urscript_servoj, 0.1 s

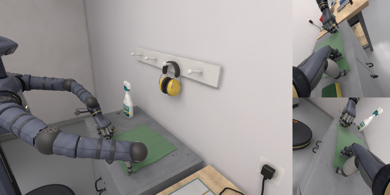R joints 77 63 -88 38 134 -92 -108, 510 -538 33, 2 9 -100, 19 98 9, 40, tips 16 19 124, 21 74 126, 4 74 125, -12 75 122, -28 77 109. L joints 80 -8 -94 72 76 -43 8, 477 -260 35, 2 -8 -100, -26 96 -8, 39, tips 15 -20 124, 21 -74 126, 4 -74 125, -12 -75 122, -27 -77 109. Torso joints 708. Camera 278 -1098 645, 47 79 -39, 86 -51 0
servoj([1.3499, 1.0975, -1.5392, 0.6584, 2.3475, -1.6028, -1.8797]) # right
rq_move(149) # right
set_thumb([0.016, 0.019, 0.124]) # right
set_index([0.021, 0.074, 0.126]) # right
set_middle([0.004, 0.074, 0.125]) # right
set_ring([-0.012, 0.075, 0.122]) # right
set_little([-0.028, 0.077, 0.109]) # right
servoj([1.3979, -0.1328, -1.6345, 1.2614, 1.3202, -0.7558, 0.1468]) # left
rq_move(151) # left
set_thumb([0.015, -0.020, 0.124]) # left
set_index([0.021, -0.074, 0.126]) # left
set_middle([0.004, -0.074, 0.125]) # left
set_ring([-0.012, -0.075, 0.122]) # left
set_little([-0.027, -0.077, 0.109]) # left
set_torso([0.708])

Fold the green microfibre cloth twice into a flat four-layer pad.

servoj([1.3201, 1.0868, -1.5356, 0.6410, 2.3567, -1.5892, -1.9032]) # right
rq_move(150) # right
set_thumb([0.016, 0.020, 0.125]) # right
set_index([0.021, 0.074, 0.125]) # right
servoj([1.3474, -0.1324, -1.6162, 1.2529, 1.2731, -0.7613, 0.1352]) # left
rq_move(150) # left
set_torso([0.709])
